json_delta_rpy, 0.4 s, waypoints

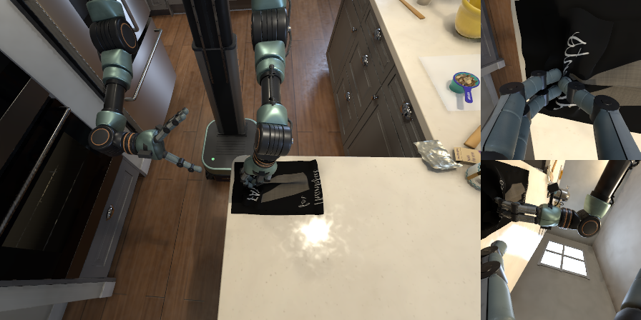R 576 59 1112, 3 100 -8, -33 9 94, 126, tips 0 -78 144, 12 104 128, -12 103 128. L 599 210 951, 3 -22 -97, 0 97 -22, 0, tips 0 5 146, 12 -7 147, -12 -6 148. Camera 859 242 1586, -47 -11 -88, -6 99 -9

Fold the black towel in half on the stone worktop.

{"right": {"position": {"x": -0.3, "y": 0.0, "z": 0.1}, "rotation": {"roll": 0.0, "pitch": 0.2, "yaw": 0.0}, "thumb": {"thumb_x": 0.0, "thumb_y": -0.2, "thumb_z": 0.6}, "index": {"index_x": 0.0, "index_y": 0.3, "index_z": -0.3}, "middle": {"middle_x": 0.0, "middle_y": 0.1, "middle_z": -0.2}}, "left": {"position": {"x": 0.1, "y": -2.0, "z": -6.0}, "rotation": {"roll": 7.7, "pitch": 0.0, "yaw": 0.0}, "thumb": {"thumb_x": 0.0, "thumb_y": -14.1, "thumb_z": -6.9}, "index": {"index_x": 0.0, "index_y": 9.7, "index_z": -3.8}, "middle": {"middle_x": 0.0, "middle_y": 12.9, "middle_z": -5.9}}}
